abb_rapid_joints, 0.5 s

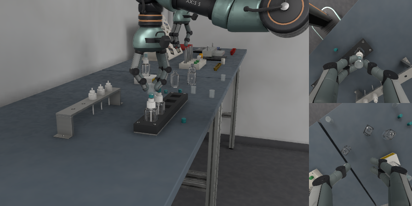R joints 27 12 75 11 -102 -75, 557 -331 1013, 0 0 -100, 31 95 0, 45, tips 0 -32 145, 12 30 146, -12 30 147. L joints -4 10 108 11 -104 -124, 397 283 972, 0 0 -100, 60 80 0, 10, tips 0 13 145, 12 -14 146, -12 -14 146. Torso joints 925. Base. Camera 20 1018 1164, 43 -86 -28, -90 -44 0
T_ROB_R: MoveAbsJ [27.4,12.3,74.6,10.9,-102.2,-75.5], vmax, fine, tool0;
T_ROB_R: g_MoveTo 44.7;
T_ROB_R: Set_thumb [0.0,-31.5,145.3];
T_ROB_R: Set_index [11.5,30.2,146.4];
T_ROB_R: Set_middle [-11.5,30.3,146.6];
T_ROB_L: MoveAbsJ [-3.5,10.4,108.1,10.6,-104.1,-123.6], vmax, fine, tool0;
T_ROB_L: g_MoveTo 9.7;
T_ROB_L: Set_thumb [0.0,12.7,144.8];
T_ROB_L: Set_index [11.5,-14.0,146.0];
T_ROB_L: Set_middle [-11.5,-14.0,146.0];
Set_torso [925.1];
Set_base [0.0,0.0,0.0];

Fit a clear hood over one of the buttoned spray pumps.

T_ROB_R: g_MoveTo 44.9;
T_ROB_R: Set_thumb [0.0,-31.8,145.2];
T_ROB_R: Set_index [11.5,29.5,146.3];
T_ROB_R: Set_middle [-11.5,30.4,146.5];
T_ROB_L: MoveAbsJ [-3.8,9.9,106.2,10.1,-101.8,-124.1], vmax, fine, tool0;
T_ROB_L: g_MoveTo 0.0;
T_ROB_L: Set_thumb [0.0,0.3,139.6];
T_ROB_L: Set_index [11.5,-3.0,141.8];
T_ROB_L: Set_middle [-11.5,-3.3,142.1];
